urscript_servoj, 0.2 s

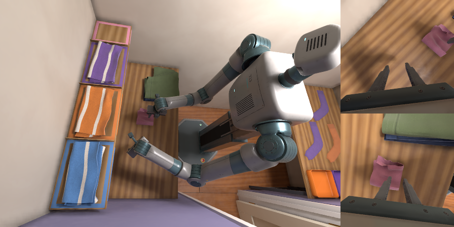R joints 10 -7 -21 95 -8 -102 110, 516 -61 52, 11 -4 -99, -99 0 -11, 42. L joints 25 16 -26 90 29 -89 -14, 635 169 97, 21 -18 -96, -64 -77 0, 58. Torso joints 939. Base. Camera 584 338 1202, -16 -35 -92, -98 -1 17
servoj([0.1749, -0.1281, -0.3638, 1.6619, -0.1328, -1.7728, 1.9225]) # right
rq_move(171) # right
servoj([0.4305, 0.2836, -0.4548, 1.5661, 0.5031, -1.5570, -0.2401]) # left
rq_move(140) # left
set_torso([0.939])
set_base([0.000, 0.000, 0.0000])

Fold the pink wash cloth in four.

servoj([0.1859, -0.1251, -0.3865, 1.6386, -0.1400, -1.7736, 1.9482]) # right
servoj([0.4318, 0.2866, -0.4544, 1.5648, 0.5104, -1.5567, -0.2495]) # left
rq_move(130) # left
set_base([0.000, 0.000, 0.0003])
